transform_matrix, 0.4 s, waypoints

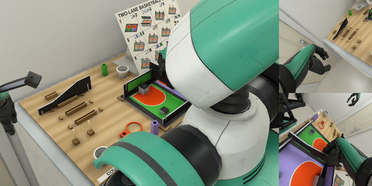R 450 -333 100, 18 6 -98, -2 100 5, 1, tips 14 38 124, 22 54 125, 4 54 126, -10 40 66, -22 39 60. L 445 279 243, 0 0 -100, -94 34 -1, 24, tips 15 -27 124, 24 -67 125, 6 -66 125, -10 -40 66, -22 -40 59. Base. Camera -110 368 707, 57 -54 -62, -69 -72 0
right matrix: -0.984 -0.016 0.179 0.450 -0.006 0.998 0.056 -0.333 -0.179 0.054 -0.982 0.100; gripper: 0.001; thumb: 0.014 0.038 0.124; index: 0.022 0.054 0.125; middle: 0.004 0.054 0.126; ring: -0.010 0.040 0.066; little: -0.022 0.039 0.060
left matrix: -0.339 -0.941 0.005 0.445 -0.941 0.339 -0.002 0.279 0.000 -0.005 -1.000 0.243; gripper: 0.024; thumb: 0.015 -0.027 0.124; index: 0.024 -0.067 0.125; middle: 0.006 -0.066 0.125; ring: -0.010 -0.040 0.066; little: -0.022 -0.040 0.059
base: 0.000 0.000 0.000

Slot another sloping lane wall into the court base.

right matrix: -0.984 -0.015 0.179 0.450 -0.006 0.998 0.056 -0.333 -0.180 0.054 -0.982 0.096; gripper: 0.000; thumb: 0.016 0.046 0.122; index: 0.021 0.049 0.123; middle: 0.004 0.051 0.125; ring: -0.010 0.040 0.065; little: -0.021 0.039 0.060
left matrix: -0.339 -0.941 0.005 0.444 -0.941 0.339 -0.002 0.279 0.000 -0.005 -1.000 0.243; gripper: 0.025; index: 0.024 -0.066 0.125; little: -0.021 -0.040 0.059
